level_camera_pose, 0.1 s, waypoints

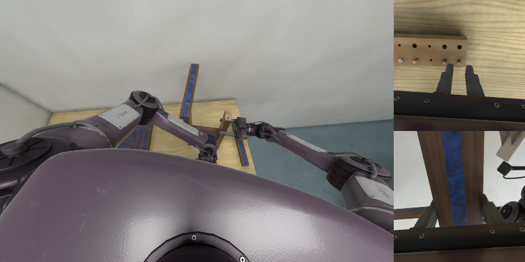R 130 611 318, -99 0 13, -13 0 -99, 64. L 43 787 142, 0 100 0, 100 0 7, 20. Base. Camera 892, 0 90 43, 100 0 0
R533653329401500513487500401064 L511697285500600500600500507020 B500500500

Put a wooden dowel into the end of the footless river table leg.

R533653329401500513487500401054 L511702284
